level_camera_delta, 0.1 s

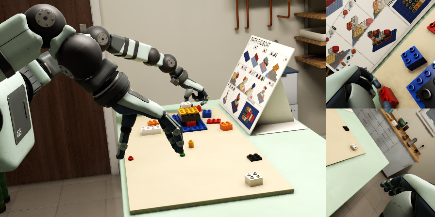R -49 276 737, 0 100 0, 97 0 23, 81, tips 13 -10 103, 18 89 104, 3 89 105, -11 90 102. L 89 459 1640, 0 100 0, -98 0 -22, 17, tips 14 -18 91, 14 -60 91, 5 -36 62, -8 -34 55. Base. Camera 490, -2 27 96, 100 8 0

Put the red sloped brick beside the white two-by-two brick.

R500500500500500500500 L500500500500500500496t501496500i501504501m500500501r500500500 B500500500
